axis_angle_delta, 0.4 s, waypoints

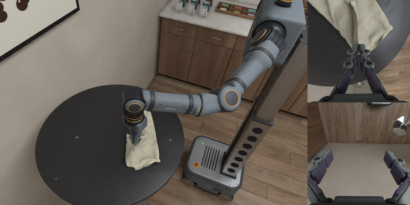R 403 -336 1417, 0 0 -100, 0 100 0, 106. L 434 658 1186, -1 -1 -100, -98 20 1, 2. Camera 223 1088 1908, 22 -65 -73, -93 -38 5

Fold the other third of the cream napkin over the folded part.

right position: -0.1 0.0 0.0; rotation: 0.31 -0.94 0.14 0.1
left position: -0.3 0.1 0.0; gripper: 0.5
